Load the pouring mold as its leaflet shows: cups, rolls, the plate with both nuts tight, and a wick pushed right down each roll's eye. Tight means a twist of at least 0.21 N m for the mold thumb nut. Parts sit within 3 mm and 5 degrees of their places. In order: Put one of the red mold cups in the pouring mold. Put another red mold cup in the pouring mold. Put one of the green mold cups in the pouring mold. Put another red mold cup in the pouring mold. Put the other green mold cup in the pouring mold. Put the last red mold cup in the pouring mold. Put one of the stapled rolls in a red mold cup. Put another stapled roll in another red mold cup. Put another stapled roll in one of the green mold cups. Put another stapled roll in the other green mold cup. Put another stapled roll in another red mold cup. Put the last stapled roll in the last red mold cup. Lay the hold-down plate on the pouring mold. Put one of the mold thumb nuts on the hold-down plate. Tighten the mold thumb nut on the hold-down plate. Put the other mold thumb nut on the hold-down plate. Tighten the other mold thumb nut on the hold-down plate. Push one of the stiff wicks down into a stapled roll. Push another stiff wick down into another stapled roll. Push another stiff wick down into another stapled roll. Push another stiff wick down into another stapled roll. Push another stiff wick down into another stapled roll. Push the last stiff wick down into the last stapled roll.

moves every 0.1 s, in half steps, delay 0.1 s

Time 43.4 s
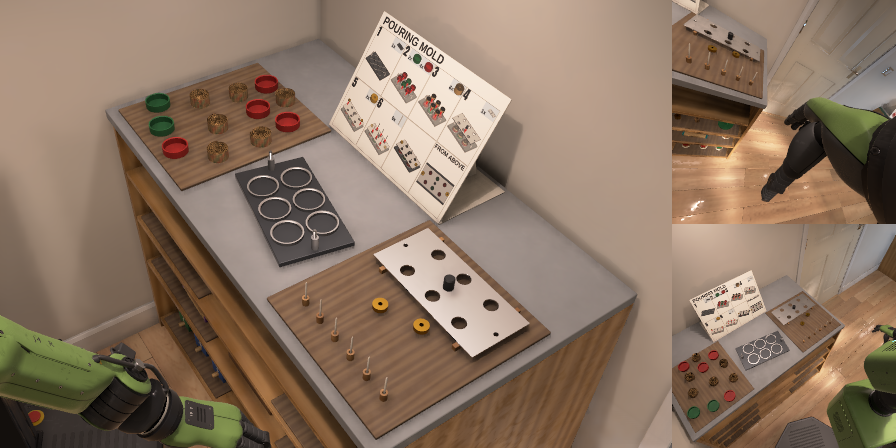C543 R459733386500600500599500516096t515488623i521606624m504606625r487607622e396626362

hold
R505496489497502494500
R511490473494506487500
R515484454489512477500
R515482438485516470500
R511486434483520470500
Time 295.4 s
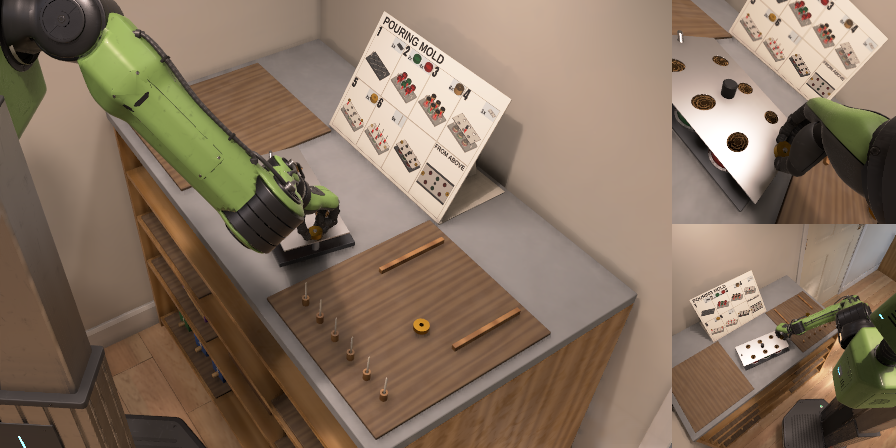C543 R488760523498600499580502560021t511527624i523561624m506565624r490540562e472675444

R506498497496598502500t513524492i499494498m500490497r500500497
R504498498498600500500t516520495i498497500m499492498
R503500494498600496500t511515496i499501500m499493497r500501497
R501502488495594494500t500504499m499495498
R496500486495560494500t494494502i501501500m500498500r500500501
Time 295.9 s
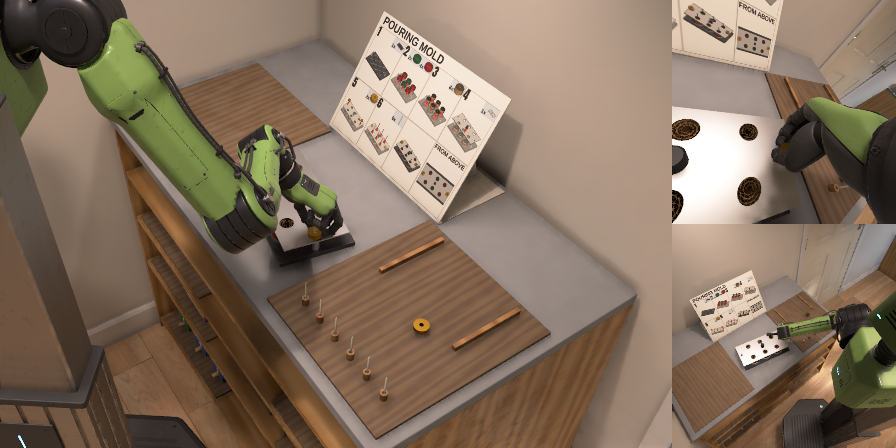C543 R489760525497600502597504476008t523539621i523557624m507567625r490541558e462689458

Rt493492502m500501500
R495500490t494492501i500501500m500501500
Rt495494500i500502499m500503499
Rt496495500i500503500m500504500
Rt497493500i500510500m500505500r500499503
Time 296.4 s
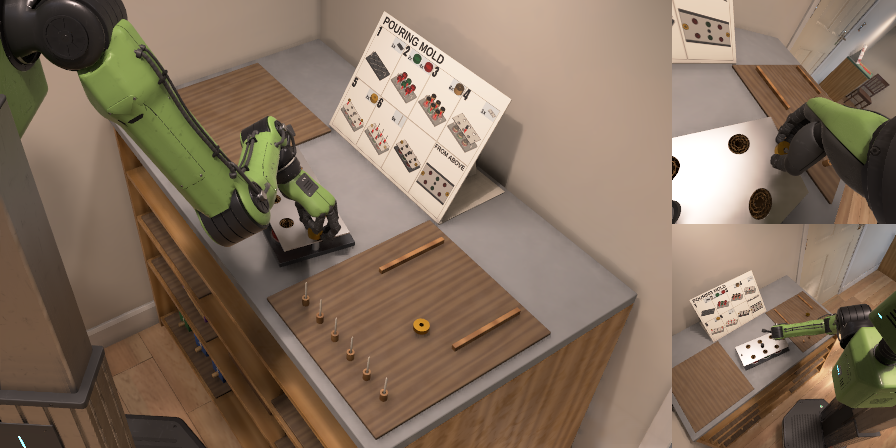C543 R489760524499600501588501452023t518527624i524561624m507569625r490541559e459692464

Rt497493500i500512501m500502500r500499505
R498500500500500500500t499496501i499510501r500500505
R500500500500492502500i499503501r500500504
R502500500500458504500t500501501m499500500
R502498498503424506500t500501500
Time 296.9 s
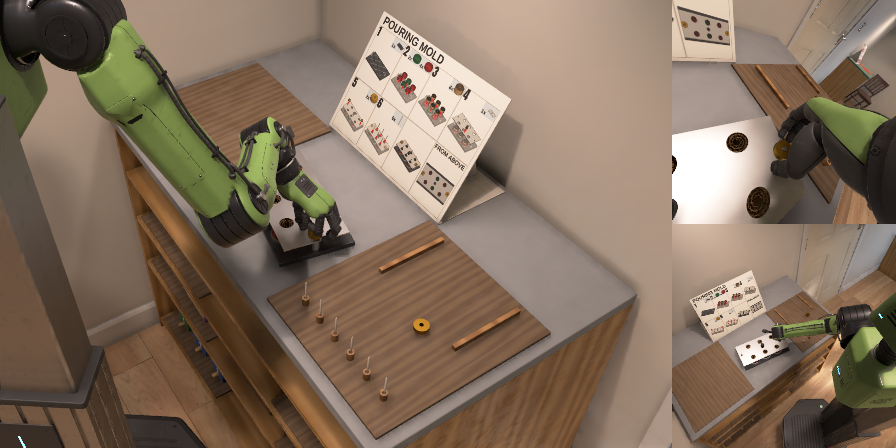C543 R489760523499600500589501454038t515520624i524574625m507573625r490540565e459692463

R500498496502408504500
R498500498500404502500
R498500502502402500500
R496500504502404498500
R496500502504404496500
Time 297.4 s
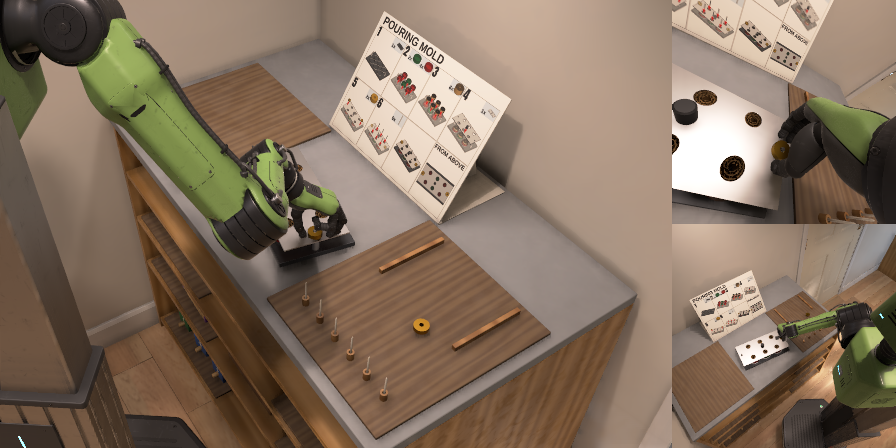C543 R489760523496600498597504522037t515521624i523573625m506573625r490540566e468681447

R496502500505404493500t500505500i500496500m500495500
R498502496509404491500
R498500496511412491500i500496500m500495500
R500500496507448493500t499499500i500496500m500495500
R502502500502492500500t499498500i500496500
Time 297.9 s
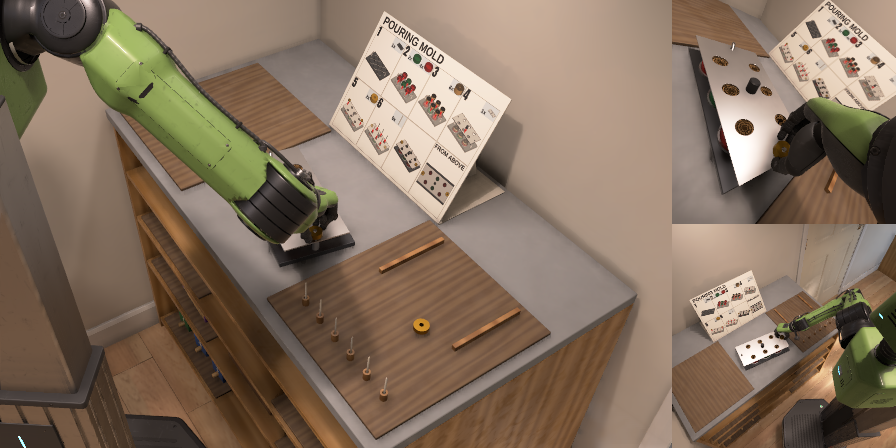C543 R488760523503600504538495592029t516525624i523569625m506568625r490540566e478666442

R504502504495540507500t500507499m500497499
R504502504491576509500t501523493i499492497m500492496r500501498
R502500504493594509500t504536486i498486495m500486493r500500497
R502498504495598507500t505535485i498485494m499485493
R504498504496598504500t507534486i498486495m499484493r500500497
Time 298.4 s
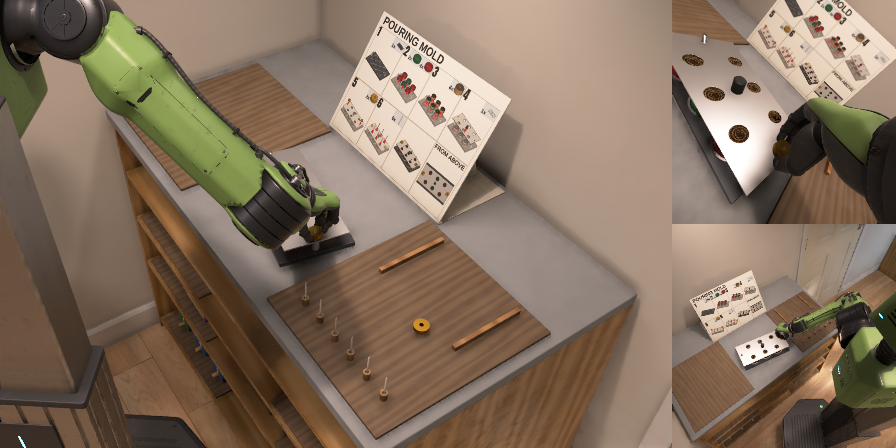C543 R488760523499600500570501571022t513528624i523564624m506566624r490540564e474672443

R506498501496598504500t509532488i498487496m499484494r500500497
R506498497498598500500t513529490i498490497m500486495
R504498496498598498500t517525492i498493498m500488496r500500497
R500498502500598496500t518519495i498494499m500494498
R499498506499588494500t512511498i499496499m500497499
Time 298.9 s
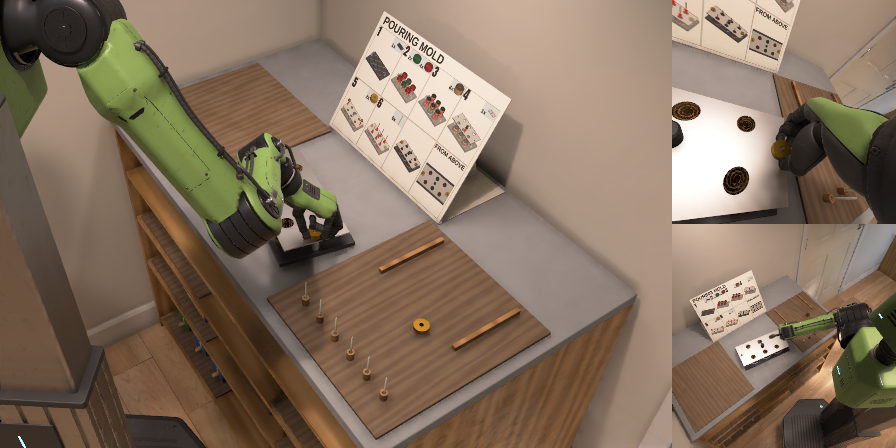C543 R489760522496600500599504491018t506530623i524564624m506562624r490540560e464687454

R499498512499552494500t503502500i500498499m500502501r500500501
R504498516500518498500t498496500i501499499m500505501r500500502
Rt498495500i500500499m500505501
Rt499495500i500501500m500505501
Rt501495500i500503500m500504500
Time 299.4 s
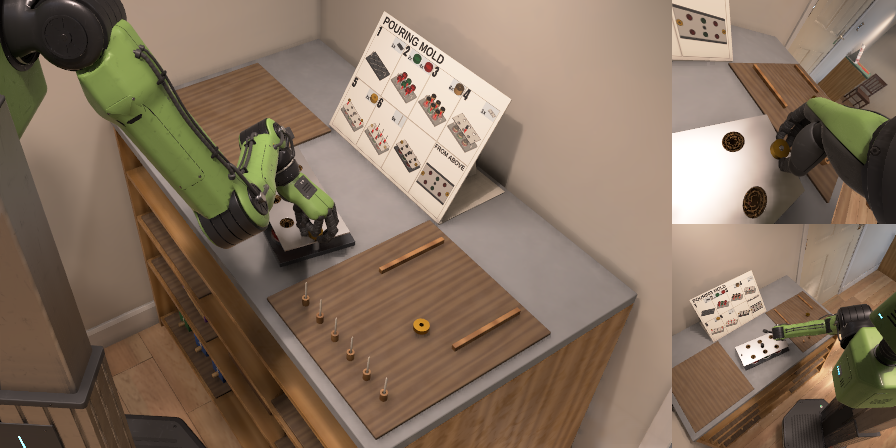C543 R489760522499600500587501451022t505528623i525566625m506565624r490540560e459692463

Rt506492501i500507501m500509501r500500503
Rt507494501i499505500r500500504
Rt507497501i499503500m500504500r500500504
R502500498500494500500i499501500r500500503
R502500500500462504500t503501500m500499500
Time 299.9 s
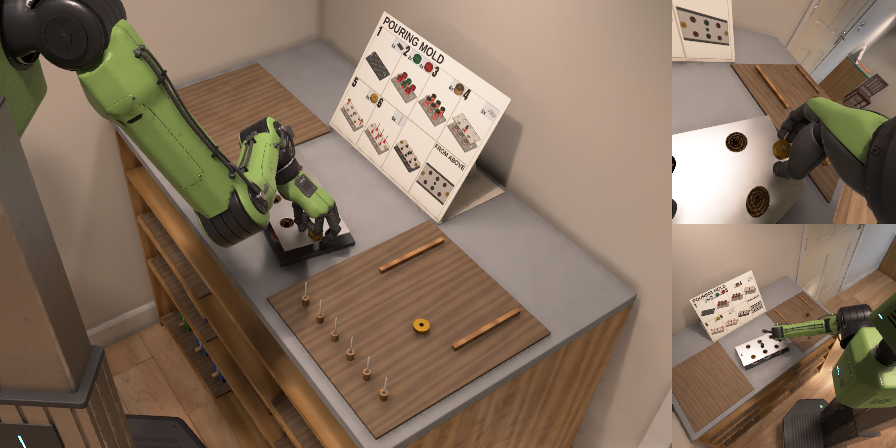C543 R489760523499600500588501452038t512520624i524572625m506574625r490540564e459692464

R502498502501428506500
R502498502500410504500
R498500500502406502500
R496502500502406500500
R496502502502412498500t500503500i500497500m500496500
